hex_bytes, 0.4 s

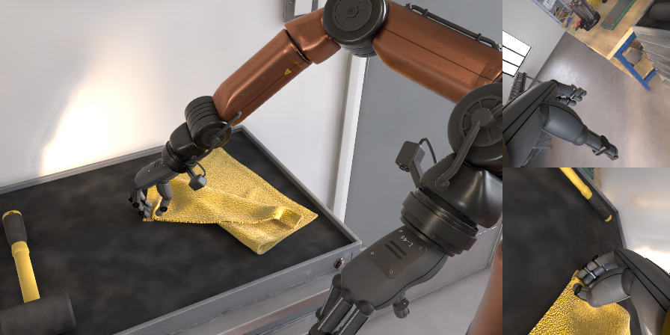R -171 688 844, 1 100 1, -100 1 2, 10, tips 13 31 102, 18 53 104, 3 54 104, -10 53 103. L 108 430 360, 0 100 0, 88 0 47, 81, tips 13 10 103, 18 -89 104, 3 -89 105, -11 -90 102. Camera 1661, 1 57 82, 100 -2 0

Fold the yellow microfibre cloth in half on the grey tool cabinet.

7F47AF805800800800FFF80680D7FF7F57EE7FE8007E97FF8007ED800802800800800800800000800800800800800800800800800800800800
